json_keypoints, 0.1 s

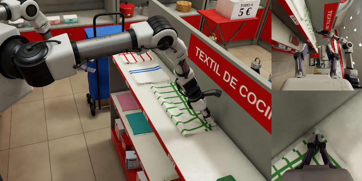R 530 -724 938, 9 -59 -80, -99 -15 0, 1. L 584 -75 1010, 9 -99 -5, -13 -6 99, 60. Camera -372 -755 1686, 74 33 -59, 43 -90 3
{"right": {"points": [518.6, -653.0, 1034.3, 540.2, -722.5, 938.3, 519.2, -725.7, 938.2]}, "left": {"points": [573.1, 44.7, 1016.5, 578.4, -77.3, 1049.7, 588.9, -72.1, 970.6]}}

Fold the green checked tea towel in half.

{"right": {"points": [524.0, -658.6, 1019.3, 543.3, -728.9, 923.5, 523.5, -731.5, 923.4]}, "left": {"points": [573.4, 44.8, 1016.2, 578.5, -77.1, 1049.5, 589.0, -72.0, 970.4]}}
